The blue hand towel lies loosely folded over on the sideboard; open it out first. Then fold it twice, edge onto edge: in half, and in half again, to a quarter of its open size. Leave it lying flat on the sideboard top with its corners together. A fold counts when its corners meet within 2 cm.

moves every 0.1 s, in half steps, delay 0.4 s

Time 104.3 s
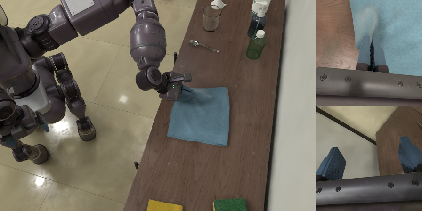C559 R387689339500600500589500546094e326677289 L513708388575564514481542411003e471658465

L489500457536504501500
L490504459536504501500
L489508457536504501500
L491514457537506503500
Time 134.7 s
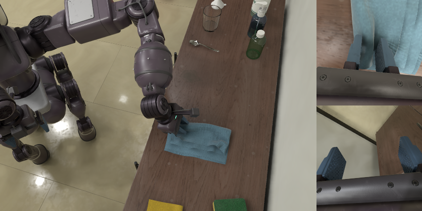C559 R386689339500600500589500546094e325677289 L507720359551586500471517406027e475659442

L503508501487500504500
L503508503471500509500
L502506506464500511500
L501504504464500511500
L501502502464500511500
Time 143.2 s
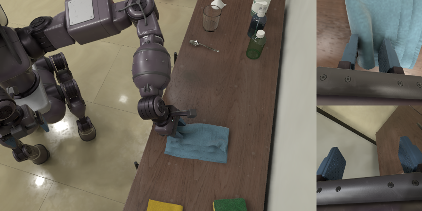C559 R386689339500600500589500546094e326677289 L504720356550587499474514404036e475659440

hold
hold
hold
hold
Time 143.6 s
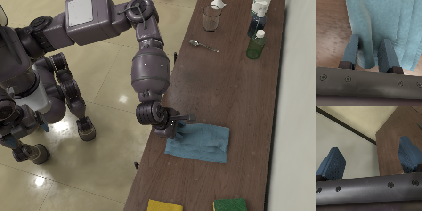C559 R387689339500600500589500546094e326677289 L504720356551586506474521406036e475659436

L500506494506500498490
L499508490506500498490e499506482
L499510490494500502490
L499512498479500506500
L501514504471502507490
L501512504469500508500
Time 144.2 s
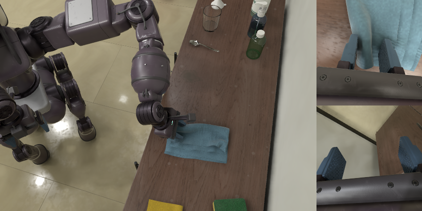C559 R386689339500600500589500546094e326677289 L504719355552585507475523406038e475659435

L503508503479500506500
hold
hold
L501506502
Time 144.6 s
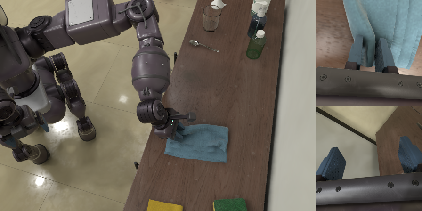C559 R386689339500600500589500546094e326677289 L504720354549587496474511404024e475659439

L501506502498500501500
L503504503489500504500
L503502503475500508500
L503502503467500508500
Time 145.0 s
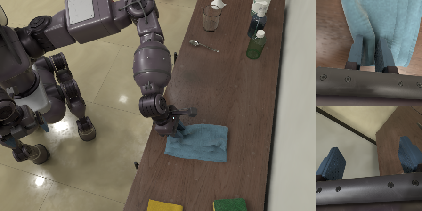C559 R387689339500600500589500546094e326677289 L504721355546588488474501403024e475660443

L501500504467500508500
L501502502479500506500
hold
hold
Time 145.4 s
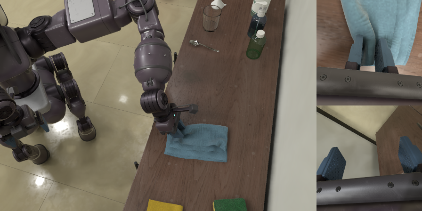C559 R386689339500600500589500546094e326677289 L504720355543587476474486404024e474660449

L502502499508502498532
L501502497515502495500
L501502496513500496500
hold
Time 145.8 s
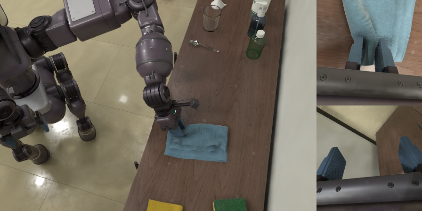C559 R387689339500600500589500546094e326677289 L504720355541585468475477406024e474660453

hold
L501504502
hold
hold
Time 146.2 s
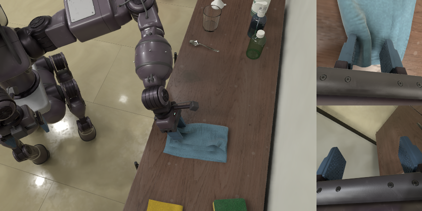C559 R387689339500600500589500546094e326677289 L504720355543587474474484405056e474660450

hold
L501506497508500498507
L500508494516500497500
L498512494520500496500
L499514496520500496500
L503514501513500496500
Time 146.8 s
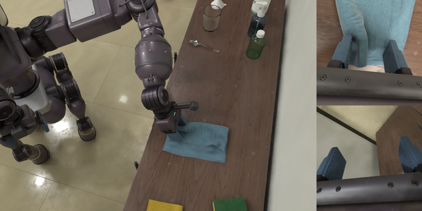C559 R386689339500600500589500546094e326677289 L504720355543587474474484405056e474660450

hold
hold
hold
hold
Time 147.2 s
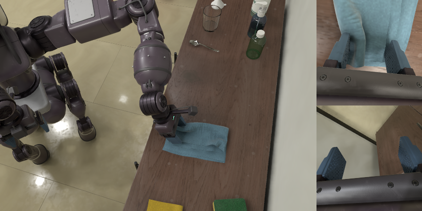C559 R386689339500600500589500546094e326677289 L504721354546588485474497404062e475660444

L503510501
hold
hold
L501510497501500502530
L501510496
L500510494
L500510492
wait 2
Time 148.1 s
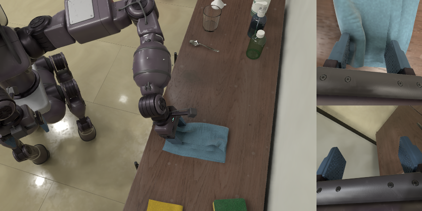C559 R386689339500600500589500546094e326677289 L504721354546588487473500404063e475660443

hold
hold
hold
hold
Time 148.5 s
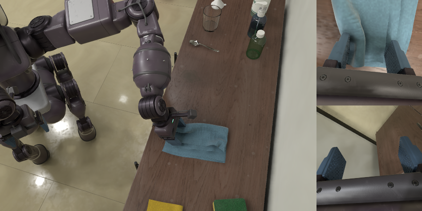C559 R386689339500600500589500546094e326677289 L504721352546588487473500404063e475659441

L500508500502500499500
hold
hold
hold
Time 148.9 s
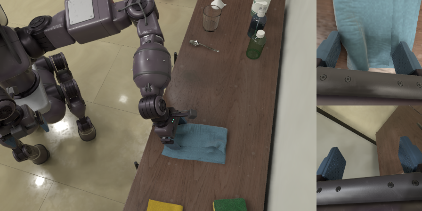C559 R386689339500600500589500546094e326677289 L504721352546588486473499404092e475660442

L502504499511500496500
L501498497520500496500
L501496497525500494500
L499494498524500495500
L500498500515500495500
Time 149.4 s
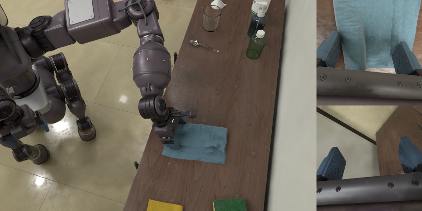C559 R386689339500600500589500546094e326677289 L504721352546588486474499404092e475659441

hold
hold
hold
L500506494504500499479
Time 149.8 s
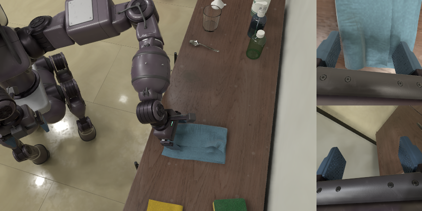C559 R387689339500600500589500546094e326677289 L503719352549587499474513404092e475659436

L498508486
L498510486496500501500
L498514492487500504500
L500518500479500506500
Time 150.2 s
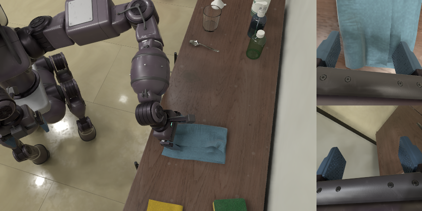C559 R386689339500600500589500546094e326677289 L503719352550587500474514404092e475659435

L501516504475502508500
L503514503483502505500
hold
hold
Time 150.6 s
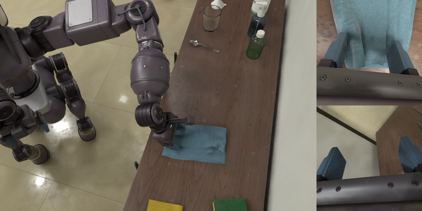C559 R387689339500600500589500546094e326677289 L503720349548587494474508404071e475659435

L503510501501500502511
hold
hold
L503510503498500501500
hold
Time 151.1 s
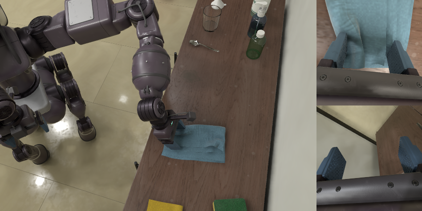C559 R386689339500600500589500546094e326677289 L503721350546588485473498404071e475659440

hold
hold
hold
L502508499500500500513
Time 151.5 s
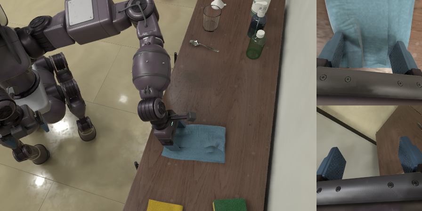C559 R386689339500600500589500546094e326677289 L503721350545588485474497404081e475659440

L501508496
L500508494
L500508492
hold
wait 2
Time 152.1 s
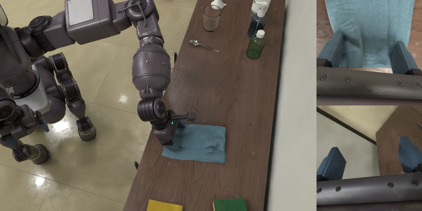C559 R386689339500600500589500546094e326677289 L503721349546588485474497404082e475659439

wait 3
L502490499
L504472499502500499500
L521456502502498499500
L540450507502494499500
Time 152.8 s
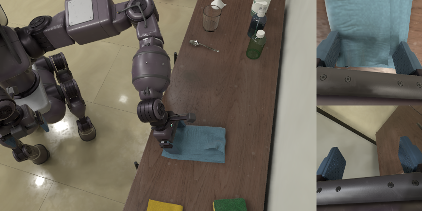C559 R386689339500600500589500546094e326677289 L503721349546588485474497404094e475659439

L564452512502490499500
L579458513504490499500
L589474519504490499500
L595492523502492499500e500506485
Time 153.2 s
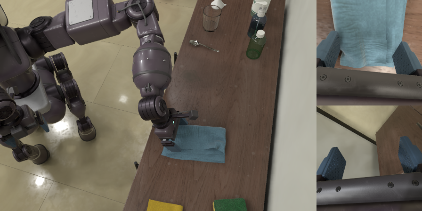C559 R386689339500600500589500546094e326677289 L505715349546588486475498403094e475659439

L597506524500492500500e499510484
L591512524500494500500e502510479
L557506516499496498500
L521502506
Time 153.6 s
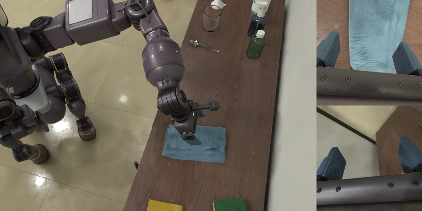C559 R387689339500600500589500546094e326677289 L524708352547588492482500402094e475658437

hold
L500502500
hold
hold
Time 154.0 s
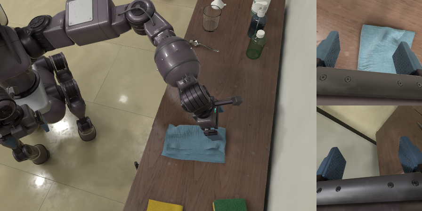C559 R387689339500600500589500546094e326677289 L537709356547588493485500401094e475659434

L501522489500498500479
L502542480
L500548481500498500500
L501538491
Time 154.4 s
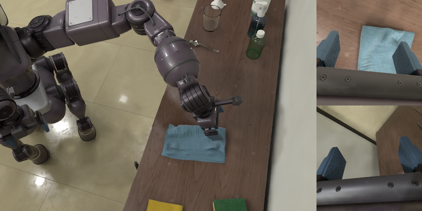C559 R387689339500600500589500546094e326677289 L537709356548588493485500401094e475659435

L499534498
L500532500
L499522498
hold
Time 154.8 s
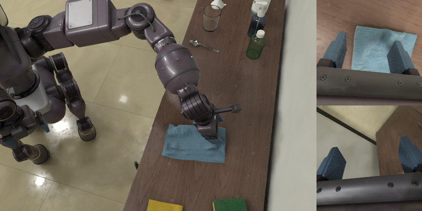C559 R387689339500600500589500546094e326677289 L537716353548588494487500401073e475660431

hold
hold
L501504496503500501478
L498504488504500501500
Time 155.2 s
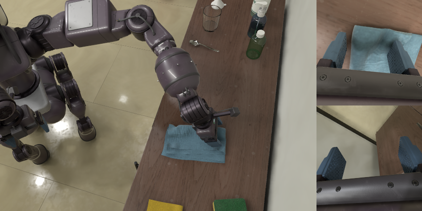C559 R386689339500600500589500546094e325677289 L537721352548588493487499401073e475661429

L498502486508500500500
L498502488514500498500
L500500494520500498500
L501498496524500497500
L501500497518500497500
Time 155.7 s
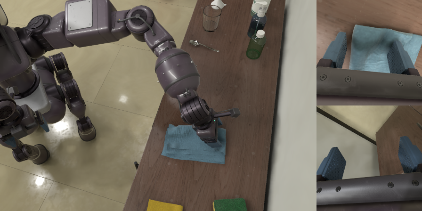C559 R387689339500600500589500546094e326677289 L537721351547588494487500401065e475661427

hold
hold
hold
L501504496504500501490
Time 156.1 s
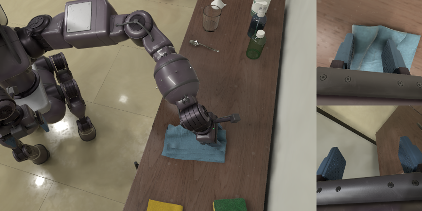C559 R387689339500600500589500546094e326677289 L537720349549587503487511402050e474661422

L500504492508500500490
L498504488508500500490
L498506488508500500500
L500504494506500498490
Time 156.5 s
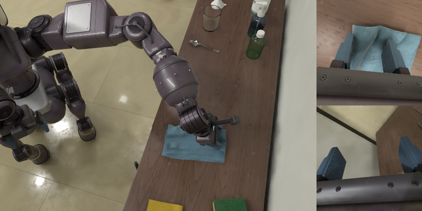C559 R386689339500600500589500546094e325677289 L537720349549587507487515402050e474661420

hold
hold
L503504501502500499503
hold
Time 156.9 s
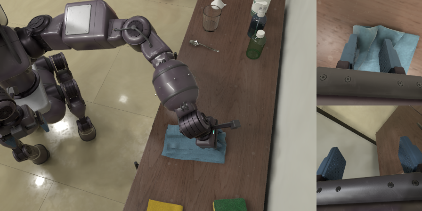C559 R387689339500600500589500546094e326677289 L536720347550586511487519403031e473662416

hold
hold
hold
L501508502488500502500
L501512504476500503500
